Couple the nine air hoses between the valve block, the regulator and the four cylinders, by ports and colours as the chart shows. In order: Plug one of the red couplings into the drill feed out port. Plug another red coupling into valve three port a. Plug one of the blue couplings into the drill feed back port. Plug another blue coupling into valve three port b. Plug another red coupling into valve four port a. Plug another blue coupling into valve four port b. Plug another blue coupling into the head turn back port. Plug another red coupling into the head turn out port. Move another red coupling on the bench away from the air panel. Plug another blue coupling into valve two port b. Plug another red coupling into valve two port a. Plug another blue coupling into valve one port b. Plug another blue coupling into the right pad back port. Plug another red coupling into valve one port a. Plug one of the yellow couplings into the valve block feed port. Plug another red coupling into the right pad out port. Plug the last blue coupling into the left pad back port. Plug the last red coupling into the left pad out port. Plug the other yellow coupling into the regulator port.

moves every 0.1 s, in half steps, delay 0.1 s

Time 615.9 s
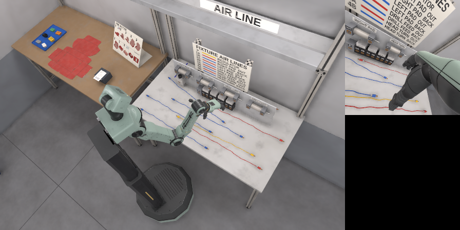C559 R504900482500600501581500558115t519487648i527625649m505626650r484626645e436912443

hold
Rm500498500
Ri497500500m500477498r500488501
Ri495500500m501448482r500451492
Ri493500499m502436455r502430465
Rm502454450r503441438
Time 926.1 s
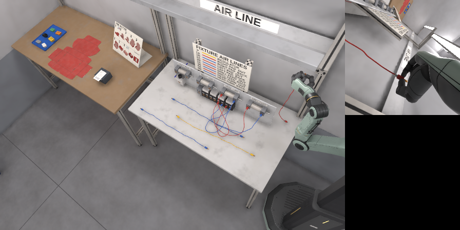C559 R632813479550502587413499550001t523540629i525566631m508554576r487552567e634894407

R452520443494516503500t502509496i502491495
R455518441494512503500t502510496i502490494
R457514440494506503500
R459512440496504503500t502509497i502491495
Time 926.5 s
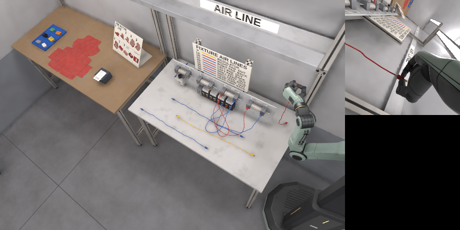C559 R622818466559506581419499559000t523540629i525566631m508554576r487552567e626894393

R461512438496504503500t501507497i501492496
R461512436494504503500t501505498i501494497
R461510438494504503500t501506497i501493496
R459512440494504503500t502508497i502492495
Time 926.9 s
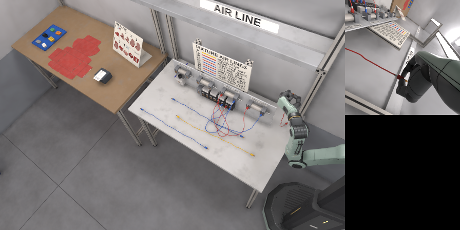C559 R613821452561510579421499561001t523540629i525566631m508554576r487552567e621893381

R459516440495504505500
R461518440491504508500t502509496i502491495
R462520442489502508500i501490494
R462524444487500508500t502511496i502489494
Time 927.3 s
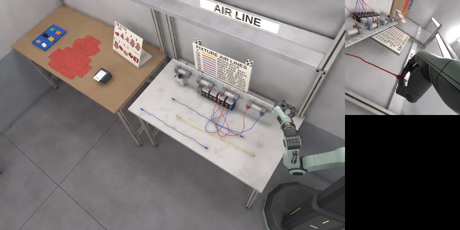C559 R604825438562517577422499563000t523540628i525566631m508554576r487552567e618892371

R464528443486498511500t501509496i502491494
R464532445486498511500t501510496i502490494
R465536447486498511500t502511495i501488493
R467538451486498511500
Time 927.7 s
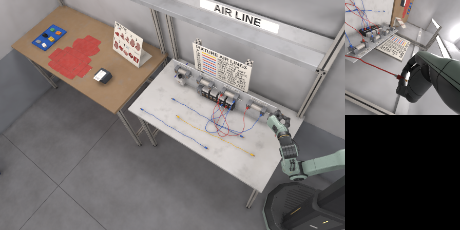C559 R595832426559529575422500562000t523541628i525566631m508554576r487552567e617891363

R468540453486498511500
R468544453484498513500
R468546455484498513500t502510496i502490494
R469550461484498511500t502511495i502489493
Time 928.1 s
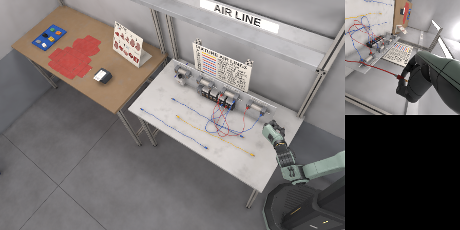C559 R588842415555542572421499561000t523541628i525566631m508554576r487552567e617892358

R470554467482498511500
R469556475482498513500
R466556479484496513500
R467558483484496511500
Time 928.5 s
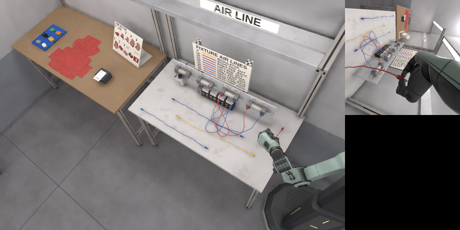C559 R580855408550555567420500560000t523541628i525566631m508554576r487552567e620894357

R467560487484496511500
R466562490484496513500
R466562492484496513500
R467562496484498511500
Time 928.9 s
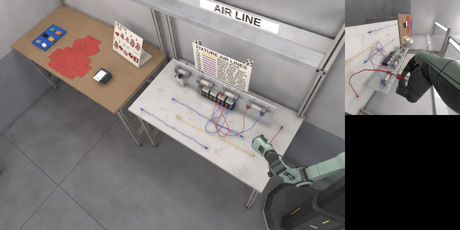C559 R572869404543567561418500558000t523541628i525566631m508554576r487552567e624898358

R467560500484498511500
R464562500486496511500
R462560503486496511500
R462560504486498511500
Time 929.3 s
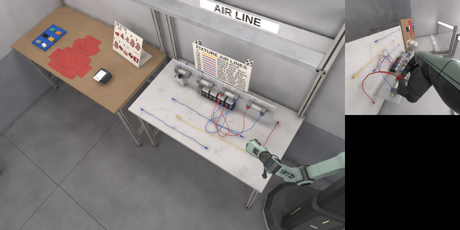C559 R564884404537576554417500556000t523541628i525566631m508554576r487552567e627900361

R461560507488498510500
R459558509488498510500
R459558511488498510500
R460558515488496510500
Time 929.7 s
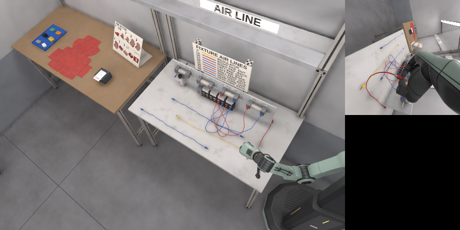C559 R555898405531583546417500556000t523541628i525566631m508554576r487552567e630902365

R461558519488496510500
R463558521488498510500
R466560524486498511500
R466560526486498511500
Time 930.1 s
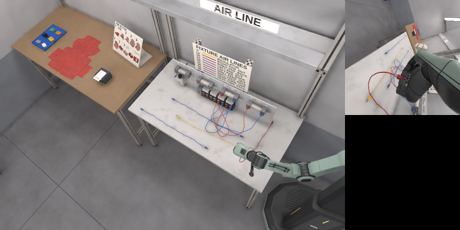C559 R546911409525589538416500555000t523541628i525566631m508554576r487552567e631903369

R467558530486500513500
R469558532484502513500
R469560532484502513500
R467560532486502513500
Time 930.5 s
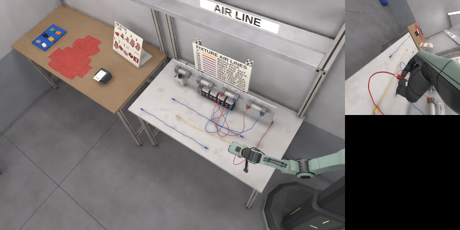C559 R538925415519595526417501556000t523541628i525566631m508554576r487552567e632903374

R467558532486502513500
R469558532486502513500
R471558531486502513500
R473560533484502515500
